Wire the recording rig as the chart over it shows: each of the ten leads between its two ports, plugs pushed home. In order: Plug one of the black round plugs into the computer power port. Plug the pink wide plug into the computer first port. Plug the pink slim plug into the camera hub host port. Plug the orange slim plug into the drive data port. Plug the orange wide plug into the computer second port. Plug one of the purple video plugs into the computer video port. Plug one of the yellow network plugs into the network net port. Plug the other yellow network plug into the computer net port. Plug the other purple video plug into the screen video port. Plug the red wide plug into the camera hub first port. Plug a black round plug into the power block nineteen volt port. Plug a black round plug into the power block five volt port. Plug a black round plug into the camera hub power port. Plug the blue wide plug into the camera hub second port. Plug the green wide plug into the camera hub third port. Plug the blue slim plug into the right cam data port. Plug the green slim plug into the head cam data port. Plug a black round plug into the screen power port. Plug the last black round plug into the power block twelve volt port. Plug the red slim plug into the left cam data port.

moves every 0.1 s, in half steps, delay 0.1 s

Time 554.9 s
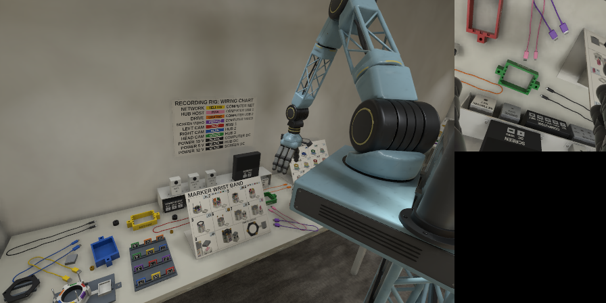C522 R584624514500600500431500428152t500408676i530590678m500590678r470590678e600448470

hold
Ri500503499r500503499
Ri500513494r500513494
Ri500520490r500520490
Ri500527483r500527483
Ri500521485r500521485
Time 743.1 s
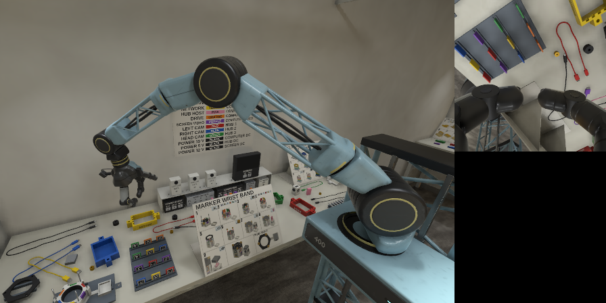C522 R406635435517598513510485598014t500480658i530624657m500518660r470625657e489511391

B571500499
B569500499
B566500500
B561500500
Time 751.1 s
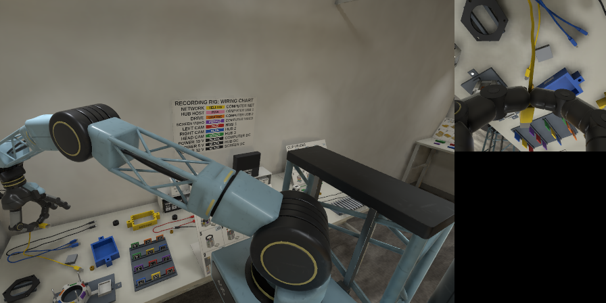C522 R323647413513599502510497599000t500488658i530607670m500508661r470607670e416541372

R489420512
R494418509498500500500
R499416506
R502418502
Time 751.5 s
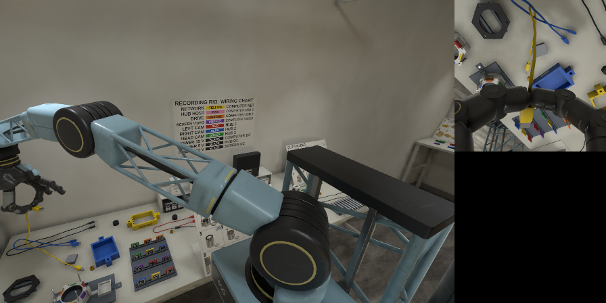C522 R320630415512599499510499599000t500488658i530607670m500508661r470607670e417539373

R505418503i500501500
R511420504
R518420504
R524422501e526446503
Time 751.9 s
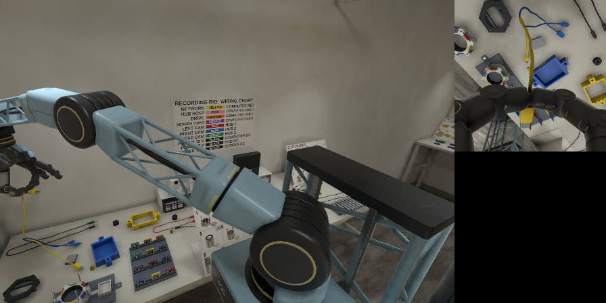C522 R321613416512599499510499599000t500488658i530608670m500508661r470607670e420532373

R530422502
R534424505i500500499r500499500
R536424506
R536422504i500499500
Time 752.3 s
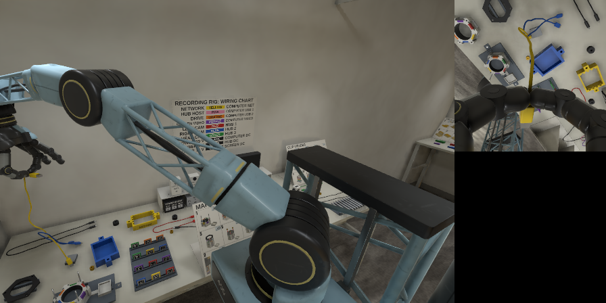C522 R327596417512599499510499599000t500488658i530608670m500508661r470607670e426519373

R536422502r500501500
R533430501
R518456500
hold
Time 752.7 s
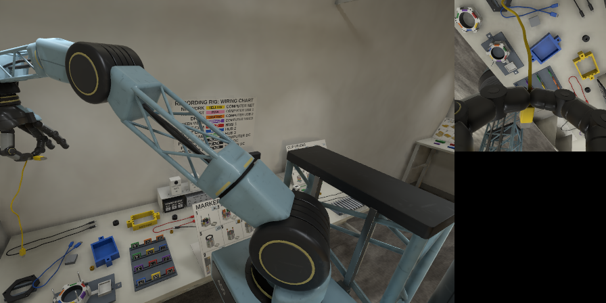C522 R335580418512599499510499599000t500488658i530607670m500508661r470607670e432507372

hold
hold
R502498500
Rr500499500
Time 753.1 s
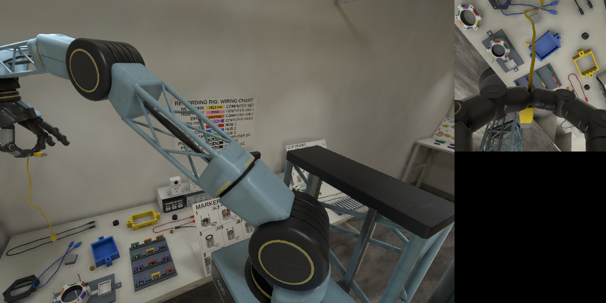C522 R335579418512599499510500599000t500488658i530607670m500508661r470607670e433506372

hold
hold
hold
hold
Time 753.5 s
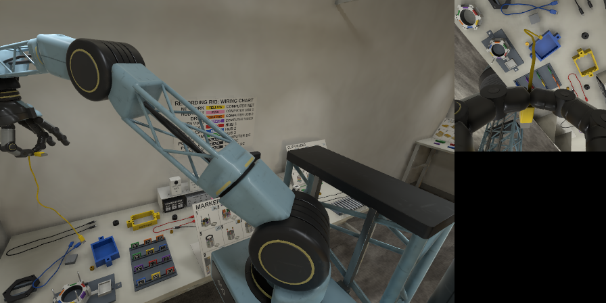C522 R335579418512599499510500599000t500488658i530607670m500508661r470606670e433506372

hold
hold
hold
hold
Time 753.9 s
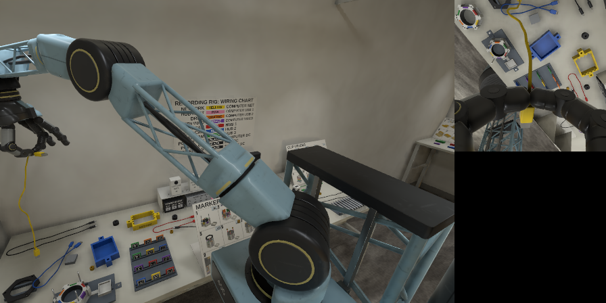C522 R335579418512599499510500599000t500488658i530607670m500508661r470606670e433506372

hold
hold
hold
hold
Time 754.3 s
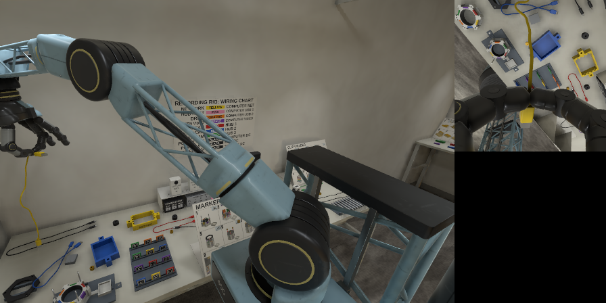C522 R335579418512599499510500599000t500488658i530607670m500508661r470606670e433506372

hold
hold
hold
hold
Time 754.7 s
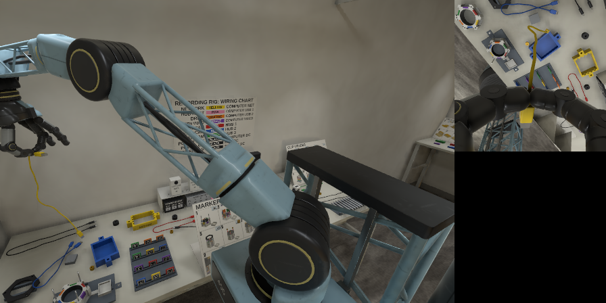C522 R335579418512599499510500599000t500488658i530607670m500508661r470606670e433506372

hold
hold
hold
hold
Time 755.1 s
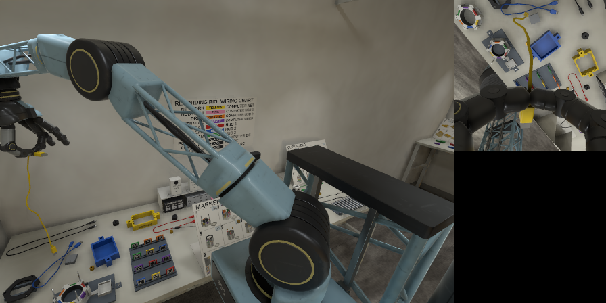C522 R335579418512599499510500599000t500488658i530607670m500508661r470606670e433506372

hold
hold
hold
hold
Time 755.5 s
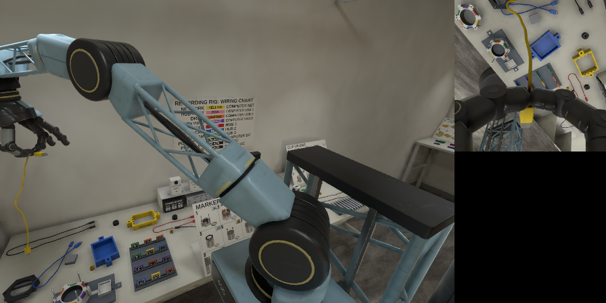C522 R335579418512599499510500599000t500488658i530607670m500508661r470606670e433506372

hold
hold
hold
hold
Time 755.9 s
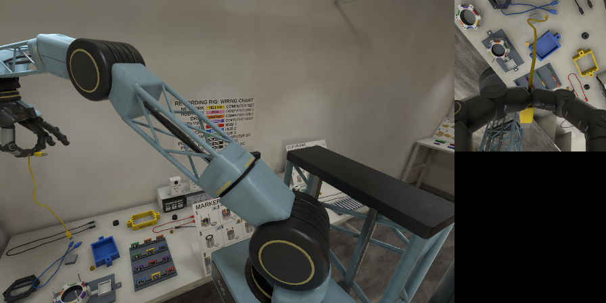C522 R335579418512599499510500599000t500488658i530607670m500508661r470606670e433506372

hold
hold
hold
hold
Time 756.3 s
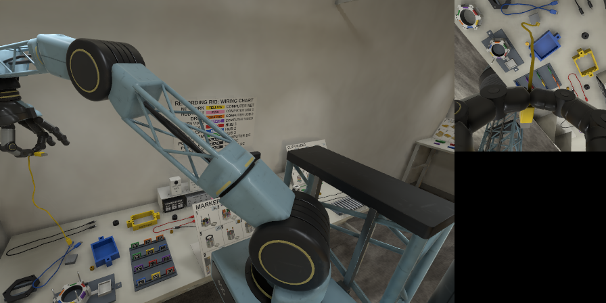C522 R335579418512599499510500599000t500488658i530607670m500508661r470606670e433506372

hold
hold
hold
hold
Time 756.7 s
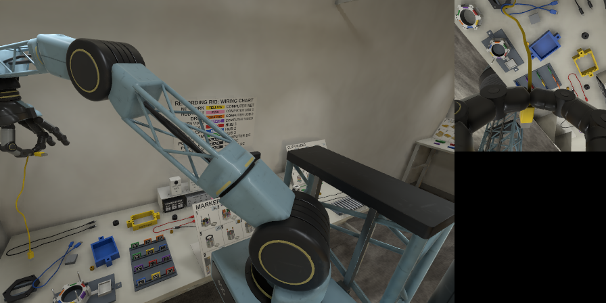C522 R335579418512599499510500599000t500488658i530607670m500508661r470606670e433506372

hold
hold
hold
hold
